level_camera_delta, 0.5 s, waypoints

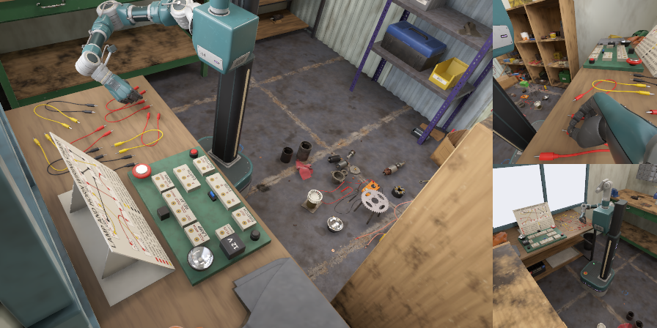R -304 972 1191, 52 74 42, 63 0 -78, 0, tips 16 41 123, 17 52 124, 6 44 64, -10 43 57, -21 41 52. Base. Camera 1791, 10 74 67, 99 -14 0

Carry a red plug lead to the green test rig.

R501510500500500500500t500508499i501493500m500499509r500498507l501498507
